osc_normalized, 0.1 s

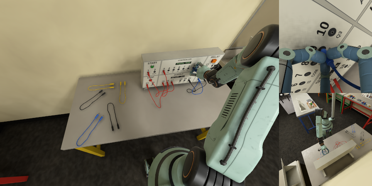R 593 -316 208, 88 -4 -47, -47 4 -88, 7, tips 0 -7 128, 12 4 132, -12 7 132. Base. Head -9 54. Camera 39 199 762, 58 -9 -81, -15 -99 0

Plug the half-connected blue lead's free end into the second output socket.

[-0.010, 0.000, -0.001, 0.000, 0.000, 0.000, 0.82, 0.000, -0.007, 0.000, 0.000, 0.000, 0.000, -0.006, 0.003, 0.000, 0.000, 0.000, 0.000, 0.000, 0.000]
